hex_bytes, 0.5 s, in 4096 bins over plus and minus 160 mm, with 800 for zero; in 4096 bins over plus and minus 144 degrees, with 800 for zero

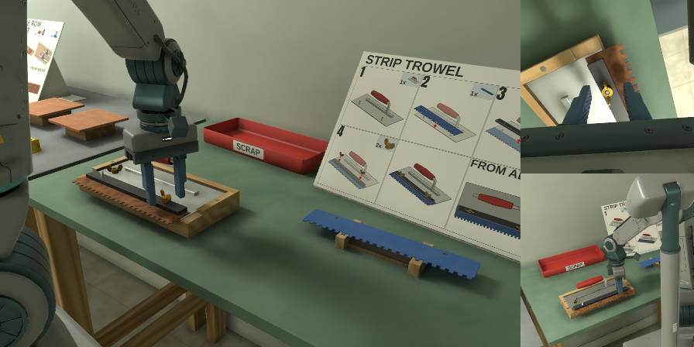R -158 336 681, 0 100 0, -82 0 -58, 42. Base. Camera 396, 1 40 92, 100 -1 0

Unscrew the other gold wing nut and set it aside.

8018087F88017FFB979DD800800800
